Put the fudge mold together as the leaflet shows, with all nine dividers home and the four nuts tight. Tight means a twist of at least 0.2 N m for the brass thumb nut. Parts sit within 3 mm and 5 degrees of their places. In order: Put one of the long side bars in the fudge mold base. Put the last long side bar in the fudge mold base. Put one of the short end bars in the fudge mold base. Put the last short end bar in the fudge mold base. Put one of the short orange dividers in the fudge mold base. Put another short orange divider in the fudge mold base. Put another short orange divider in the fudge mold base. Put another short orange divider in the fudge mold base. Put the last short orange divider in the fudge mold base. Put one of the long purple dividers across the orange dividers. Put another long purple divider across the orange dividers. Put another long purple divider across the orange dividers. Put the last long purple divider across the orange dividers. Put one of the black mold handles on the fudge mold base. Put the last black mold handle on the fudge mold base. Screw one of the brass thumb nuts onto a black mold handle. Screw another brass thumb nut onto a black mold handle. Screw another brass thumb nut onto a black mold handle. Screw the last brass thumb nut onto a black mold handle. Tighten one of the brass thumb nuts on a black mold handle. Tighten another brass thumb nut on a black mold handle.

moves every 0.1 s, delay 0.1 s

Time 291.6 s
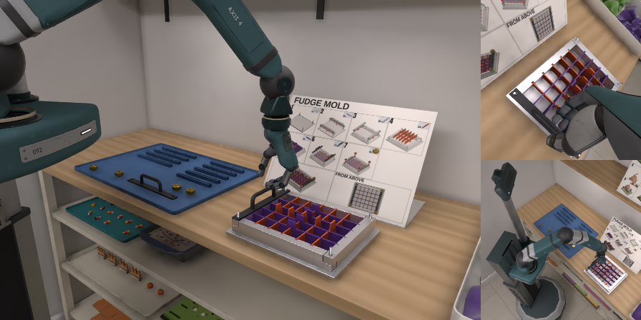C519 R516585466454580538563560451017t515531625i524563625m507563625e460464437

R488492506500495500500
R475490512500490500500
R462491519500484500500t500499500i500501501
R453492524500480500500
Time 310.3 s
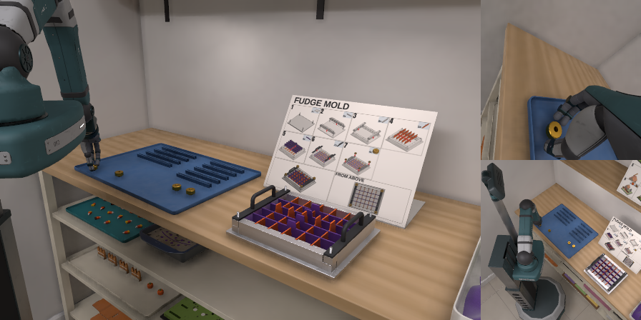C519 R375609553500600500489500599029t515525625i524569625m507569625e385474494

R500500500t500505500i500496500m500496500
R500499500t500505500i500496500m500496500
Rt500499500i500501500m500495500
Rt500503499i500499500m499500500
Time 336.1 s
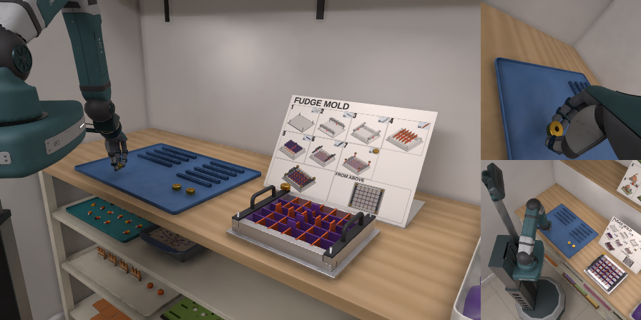C519 R402601538500600500510500599020t516528624i524564625m506562625e401463488

R527489476500507500500
R538492467500510500500
R542495462499512500500t500509498
R543496462499513500500t500510498i499495499m500495499
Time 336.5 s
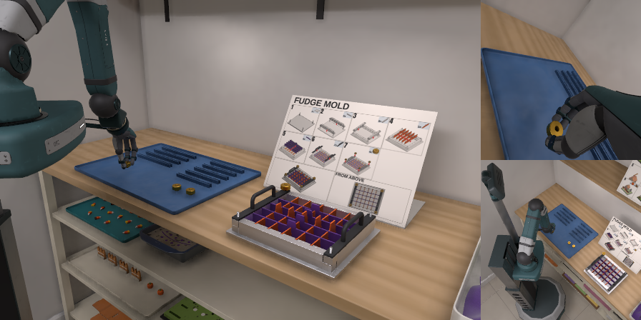C519 R415598526500600500523500597020t516528624i524564625m506562625e409458483

R543497462500514500500
R543497460500515500500m500495498
R544497458500515500500
R544496457499516499500
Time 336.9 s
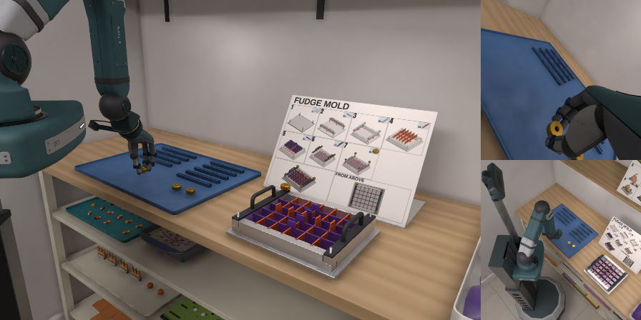C519 R432596510499600500543500590020t515528624i523564625m506562625e421456476

R545496458499516499500
R545496460500517499500
R545496460500517500500
R545496459499517500500
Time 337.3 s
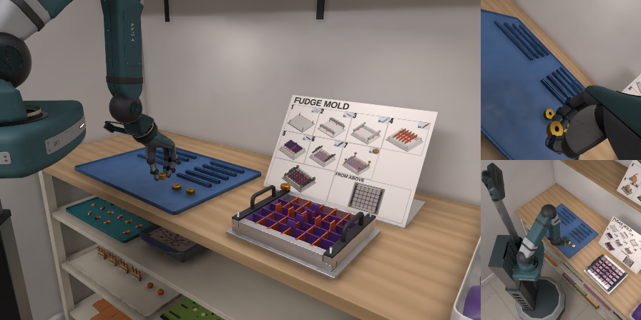C519 R449595494499600500563500577020t515528624i523564625m506562625e433454467

R545496459499517500500
R545497459500518499500
R545497458500518499500
R545496458499517499500
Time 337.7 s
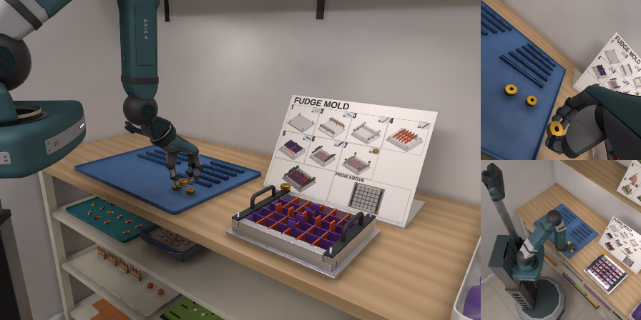C519 R467593478499600501581500559020t515528624i523564625m506562625e443453455

R545496457499516499500
R545496457499516499500
R543497458499515500500
R541497460500514500500
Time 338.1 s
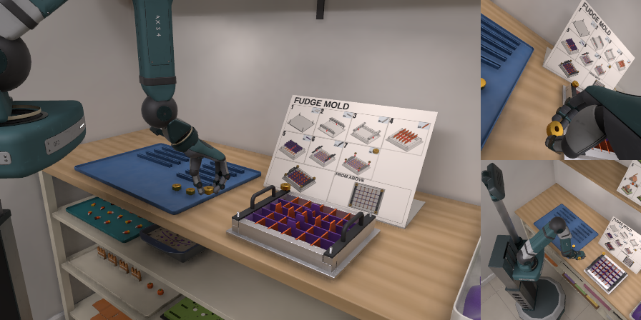C519 R484592461499600500592501539020t515528624i523564625m506562625e449452442

R537497463500513499500
R533498467500511499500
R523503476499507500500
R513507486499503500500
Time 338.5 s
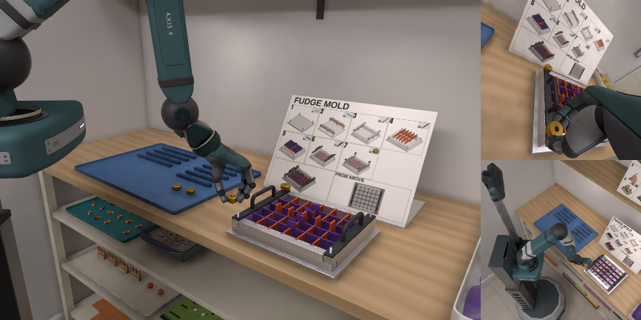C519 R497592449499600500597501525020t515528624i523564625m506562625e453453434

R505506494
hold
hold
hold
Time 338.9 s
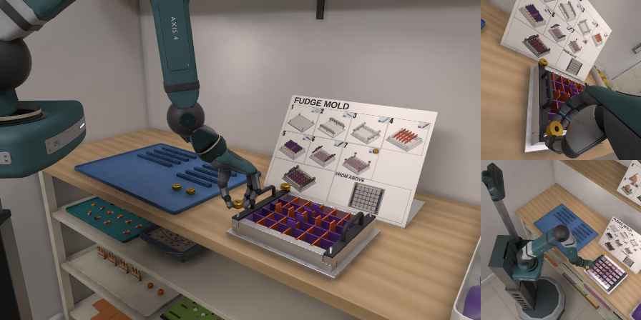C519 R498593448499600500597501524020t515528624i523564625m506562625e455454433

R501504499501501499500t502510497
R501509499501502499500
R501510499501502500500
R501508499
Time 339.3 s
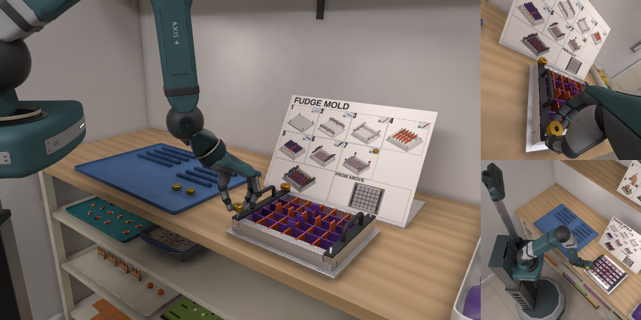C519 R498596447500600501597500522020t516528624i524564625m506562625e457457433

R500504500
R500502500
Rt499508498i500496499m500497499
Rt499507499
